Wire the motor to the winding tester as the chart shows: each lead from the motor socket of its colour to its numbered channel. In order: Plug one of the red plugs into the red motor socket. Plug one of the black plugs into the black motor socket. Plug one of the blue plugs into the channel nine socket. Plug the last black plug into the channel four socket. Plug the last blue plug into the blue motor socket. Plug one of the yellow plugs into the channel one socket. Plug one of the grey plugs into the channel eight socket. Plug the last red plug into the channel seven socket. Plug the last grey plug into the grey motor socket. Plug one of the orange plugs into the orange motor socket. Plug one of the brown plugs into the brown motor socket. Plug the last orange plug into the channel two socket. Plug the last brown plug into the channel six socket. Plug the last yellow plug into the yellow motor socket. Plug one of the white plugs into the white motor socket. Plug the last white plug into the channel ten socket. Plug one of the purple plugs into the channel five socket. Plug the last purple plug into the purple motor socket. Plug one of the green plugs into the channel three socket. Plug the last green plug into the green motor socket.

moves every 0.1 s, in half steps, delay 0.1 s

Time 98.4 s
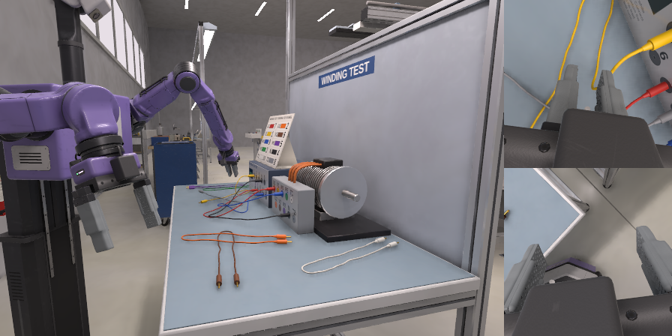C508 R452544356532594488462501407094e355499336 L475560599516587547595500468022e441454518

R512524391499510502500 L442512526500450500500
R509518419 L442512526500450500500
R506510452 L441512528500450500500e518554483
R502504478498502499500 L441512528500450500500
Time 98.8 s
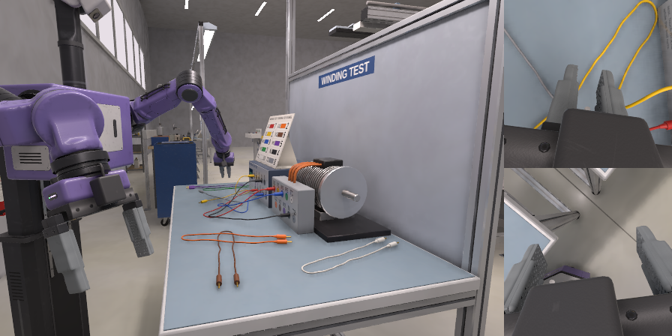C508 R454549339531594486458501409094e354501337 L466561603502587550600500497022e444463512

L441512528500450500500
L441512525499450502500
L441512525501450503500
L441512525502450501500
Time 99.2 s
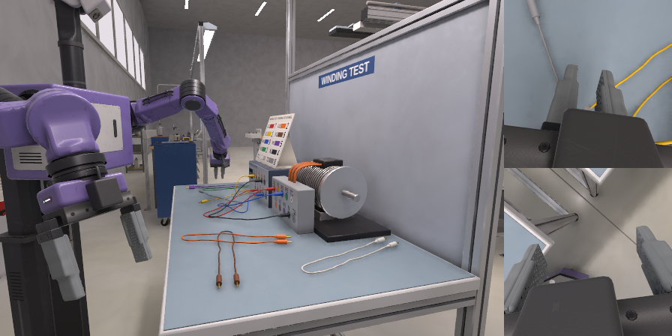C508 R454549337531594486457500410094e354502337 L456564608487587548597500525022e447471511

L441516525500450500500
L438520526500452500500
L439524528500454500500e515536537
L442530530500458500500
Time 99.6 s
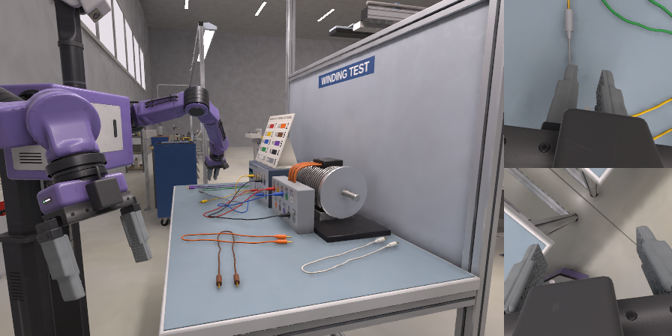C508 R454549337531594486457500410094e354502337 L446566612474587543586500552022e449476516

L451536527500468500500
L465538523500480500500
L480528514
hold
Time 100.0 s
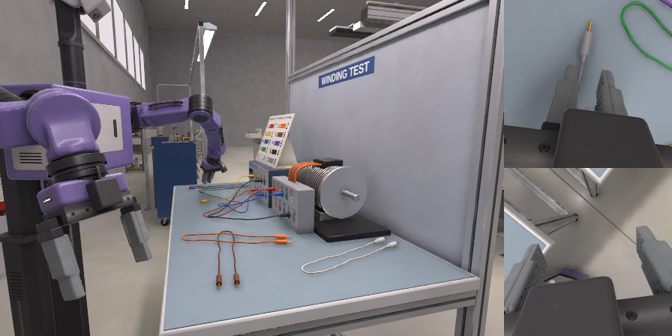C508 R454549337531594486457500410094e354502337 L438572616467587537575500566022e451482522

hold
hold
L500500500
L499500502e498474520
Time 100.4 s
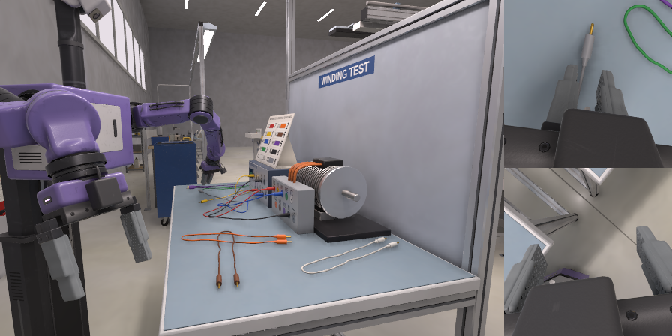C508 R454549337531594486457500410094e354502337 L437573616467587537575500566022e451483524

Le493446538
Le488428551
L500500500500500500500e484428558
Le480434556
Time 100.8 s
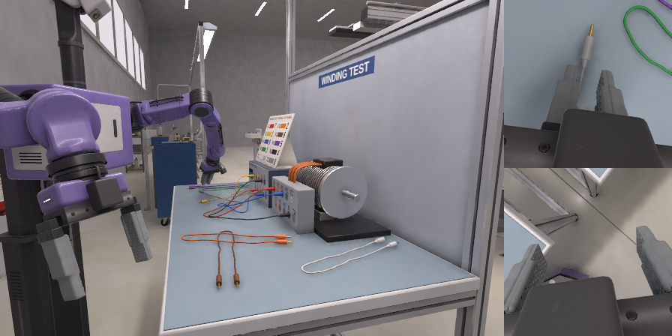C508 R454549337531594485457500410094e354502337 L437573617467587537575500566022e451476529

Le478440557
Le476446556
Le474452555
L501500498e473456553
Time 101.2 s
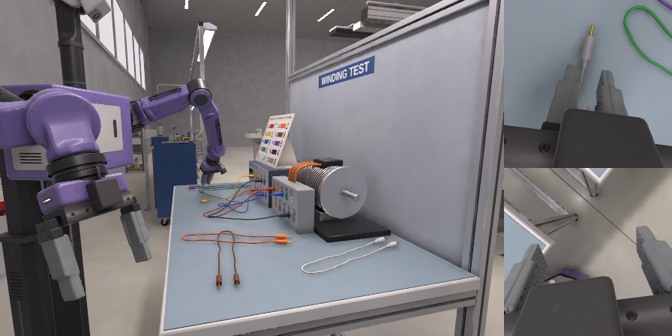C508 R454549337531594486457500410094e354502337 L437573617466586537575500566022e447466538

Le471460555
Le469464556
Le466466557
Le463472562
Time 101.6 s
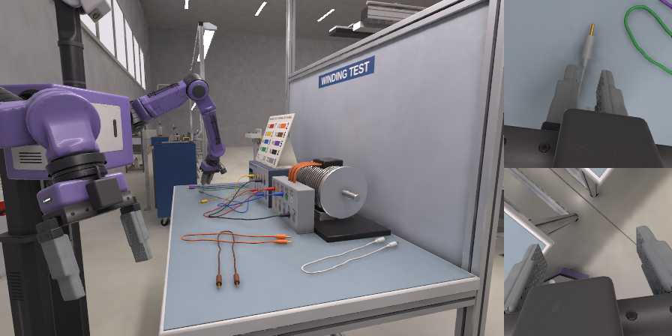C508 R454549337531594486457500410094e354502337 L437573616466587537575500566022e442459547

Le460474562
Le456476565
Le464484553
hold
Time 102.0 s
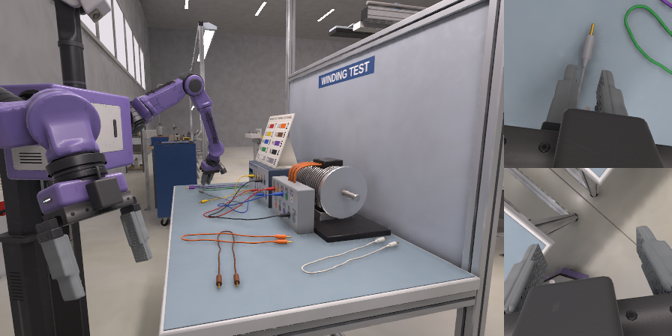C508 R454549337531594486457500410094e354502337 L437573616466587537575500566022e436454557

hold
hold
L500500500
hold
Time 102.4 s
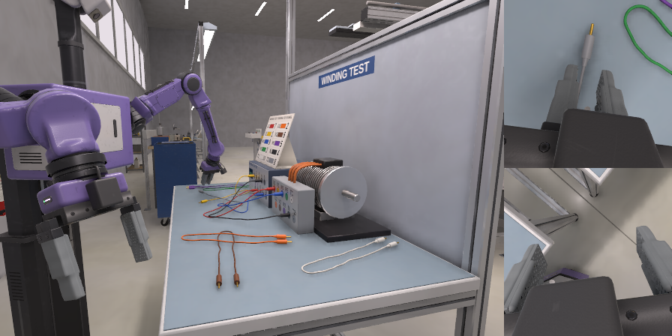C508 R454549337531594485457500410094e354502337 L437573616467587537575500566022e433453561

hold
L488518512500502500500
L477534523500504500500
L467552532500506500500
L469556533500506500500
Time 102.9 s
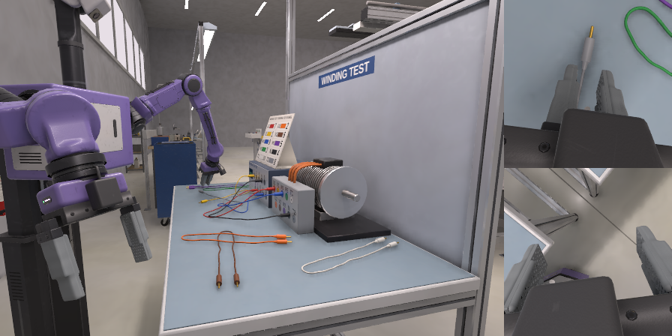C508 R454549337531594486457500410094e354502337 L436576618467586538575500566022e433455562

L474550528
L481538519
L488522512
hold
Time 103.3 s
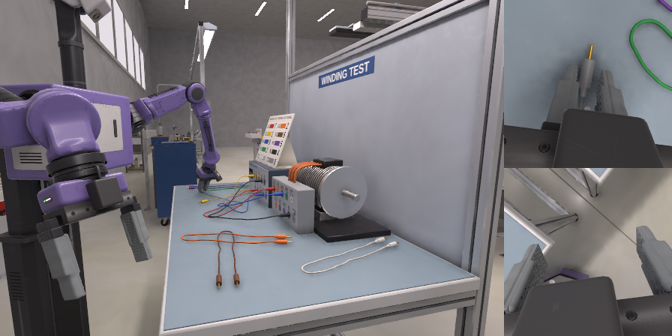C508 R454549337531594485457500410094e354502337 L431584623468586538577501564022e436462566

hold
L500502500
hold
hold
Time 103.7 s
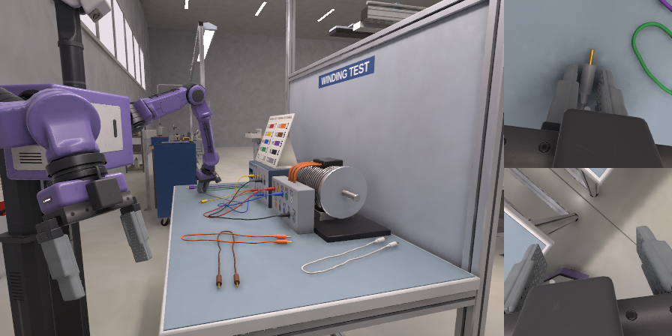C508 R454549337531594485457500410094e354502337 L431585623468586539577500564022e436463566

L500500500501500498478
Le494496506
hold
hold
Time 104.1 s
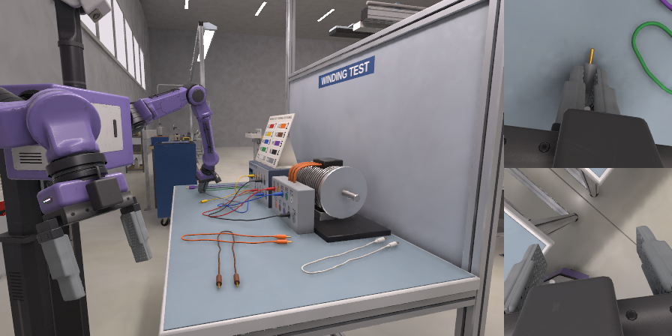C508 R454549337531594485457500410094e354502337 L431586623468586539577500564011e436463566

L505484491500502500500
L515456479500504500500
L531434456500514500500
L546426427499526502500
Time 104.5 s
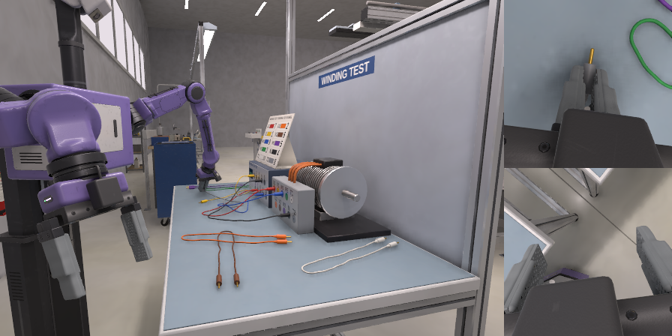C508 R454549337531594485457500410094e354502337 L432582622469587539578499562011e435461565

L558434404499538502500
L564448389499544502500
L568462382500548500500e502456392
L569474378500550500500
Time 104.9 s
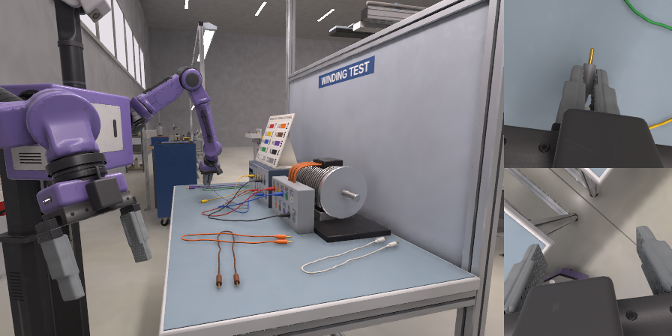C508 R454549337531594485457500410094e354502337 L442571606478587545590500544011e435450551

L571482377500550500500
L572488373499550502500
L573490371499550502500
L573490371497550501500e482488417
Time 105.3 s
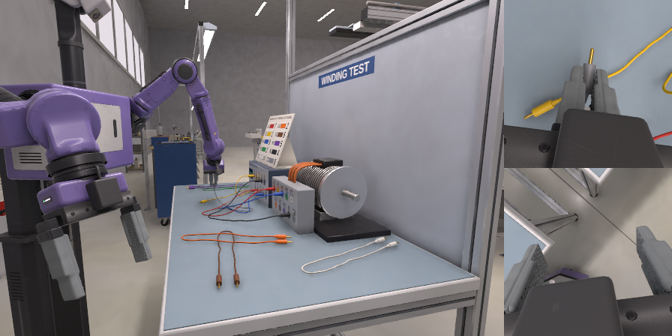C508 R454549337531594485457500410094e354502337 L454568586491586550599500517011e435445532

L573490371498550499500e479488427
L572490373498550499500
R500498500 L573490371498550499500
L573492371500550500500
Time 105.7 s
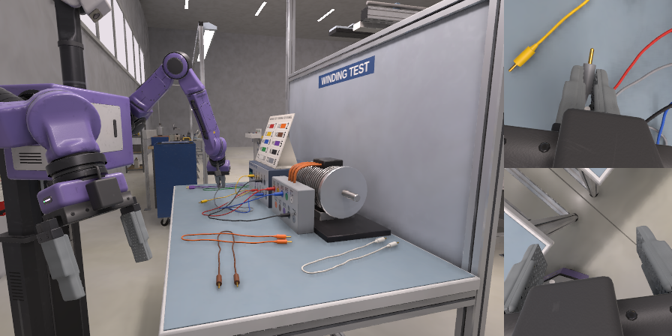C508 R454549337531594485457500410094e354502337 L466566564506586550599500488011e432443518

L574490369500550500500e483498459
L575490368500550500500
L574490369498550499500
L574490369498550499500
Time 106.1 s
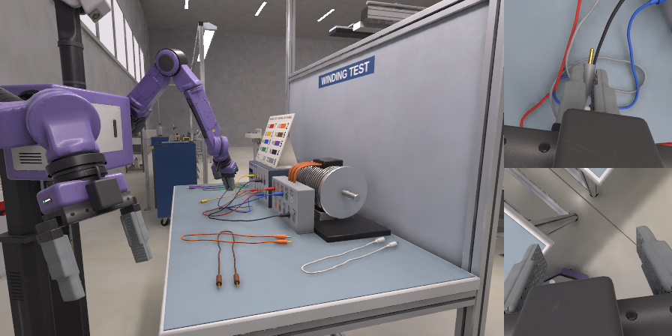C508 R454549337531594485457500410094e354502337 L479564542520586546592500460011e429443510

L574490369498550499500
L573490367498550499500e506510490
L573490367498550499500
L572490368498550499500
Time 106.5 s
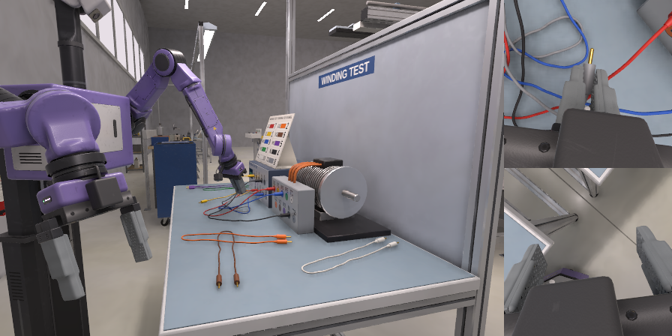C508 R454549337531594485457500410094e354502337 L491563520532586539577500436011e429444506

L572490368500550500500
L570488367500550500500
L570488365498550499500e529532506
L570488365498550499500
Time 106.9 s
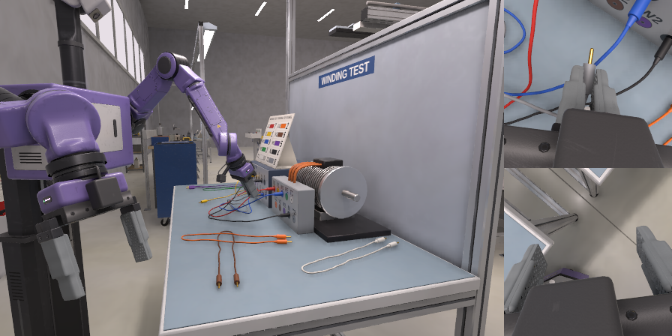C508 R454549337531594485457500410094e354502337 L503561498541587528555501417011e432448505

L571500375498548499500
L572518392498544499500
L566544421498532499500
L559568456498520499500
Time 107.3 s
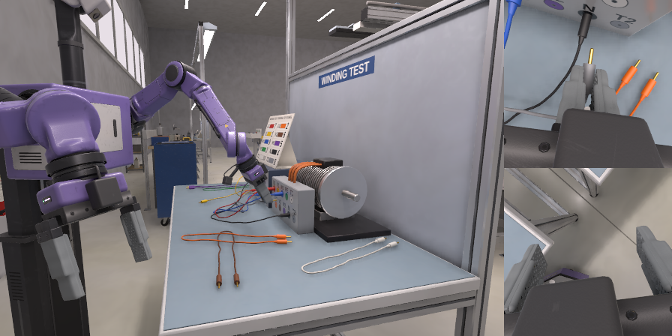C508 R454549337531594485457500410094e354502337 L515562478547587516531501405011e438456506

L546576486
L534570502
L522552506
hold
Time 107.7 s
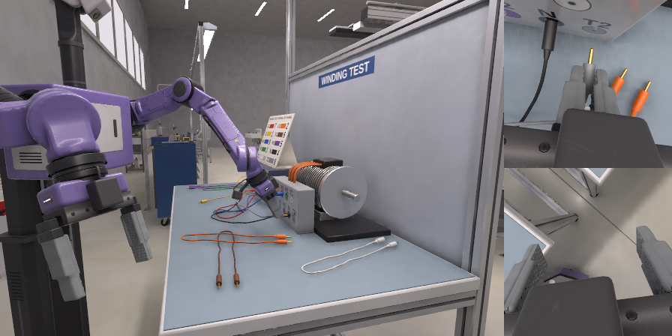C508 R454549337531594485457500410094e354502337 L523573475548587513525500403011e444469504

hold
hold
hold
hold
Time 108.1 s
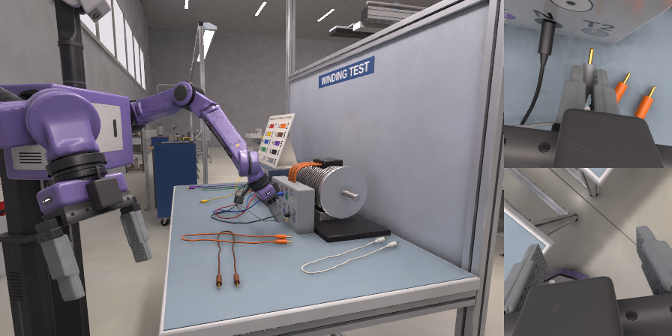C508 R454549337531594485457500410094e354502337 L523576475548587512525500403011e445473504

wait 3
L508500502
L517502503
L522502506
L524502507
L525500508
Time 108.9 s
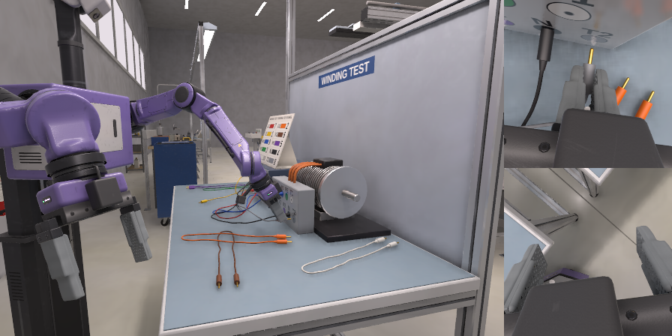C508 R454549337531594485457500410094e354502337 L525576475548587513525500403011e445475505

L525500506e510522518
L526500507
L529500510
L532500510
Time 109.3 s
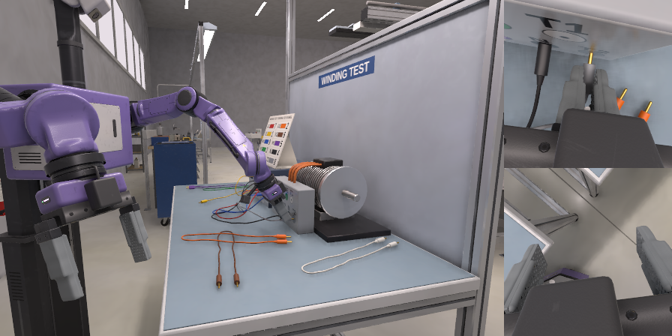C508 R454549337531594486457500410094e354502337 L529576476548587513525500403011e447478507

L529500510
L527500509500500496500
hold
hold
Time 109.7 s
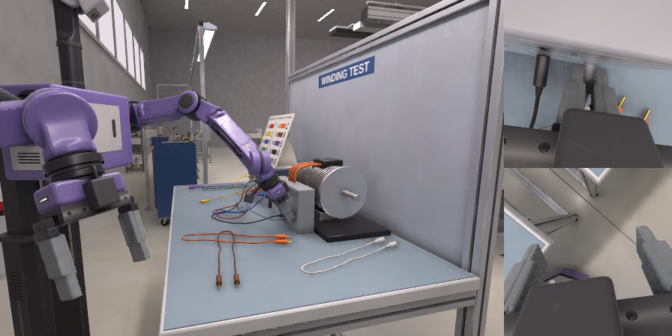C508 R453549337531594486457500410094e353502337 L531576477547587512525500403011e448481509

hold
L507500504
L497500501501500498500
L495500501
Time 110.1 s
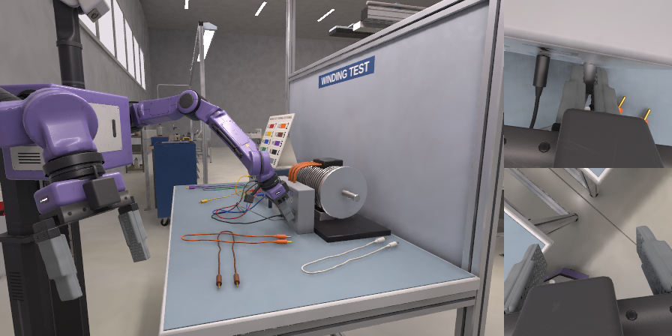C508 R454549337531594486457500410094e354502337 L531576477548587512525500403011e448480509

L495500501
hold
hold
hold
L495500501500498500511
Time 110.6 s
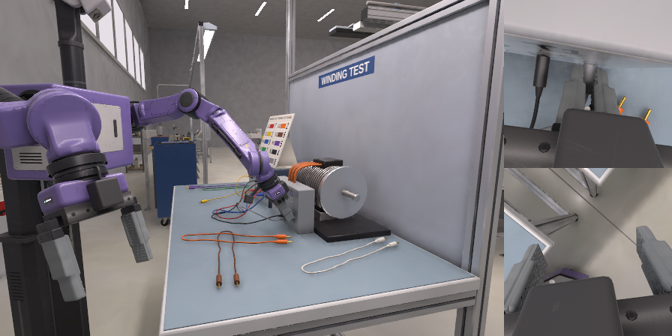C508 R454549337531594486457500410094e354502337 L531576477549587512524500403011e447479508

hold
hold
hold
L498498499
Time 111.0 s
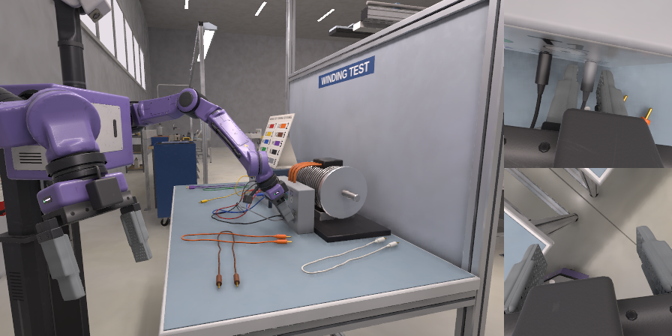C508 R454549337531594485457500410094e354502337 L530576477549586512525500403022e447479508

L487478495
L472454492
L456428488
L443414487
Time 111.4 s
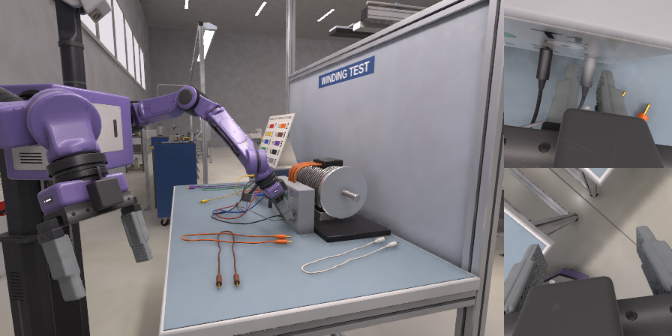C508 R454549337531594485457500410094e354502337 L529573476549587512525500403022e446475507

L435408484e459400506
L430406484
L432412485
L438422486
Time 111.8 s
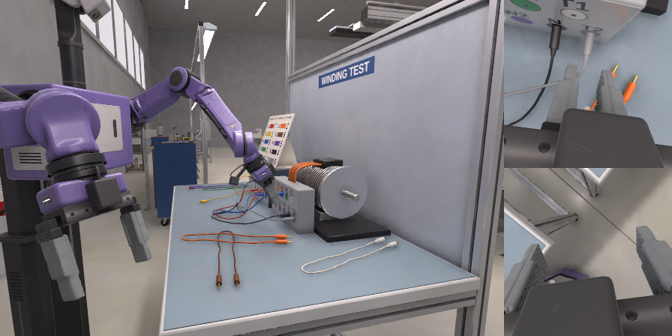C508 R454549337531594486457500410094e354502337 L519559474549586512525500403022e440459507

L451440489
L466456491
L481474496
hold
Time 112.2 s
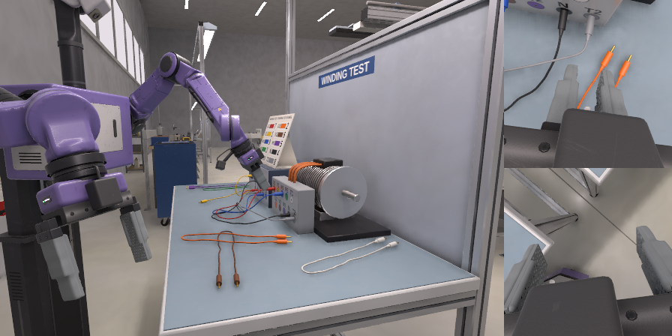C508 R454549337531594486457500410094e354502337 L510547472549586512525500403022e433448508

L497496501
hold
hold
hold
L498500499501504498500e504500509
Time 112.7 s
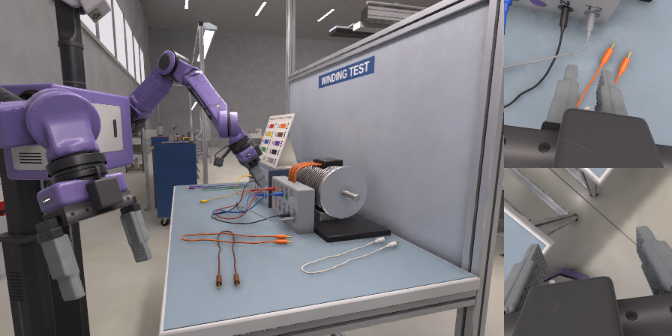C508 R454549337531594485457500410094e354502337 L509546471549587513525500403022e432447508

L498502499503510495500e507500516
L498502496504520489500e507498523
L496502488505526484500e508498526
L492498479504532481500e509498528
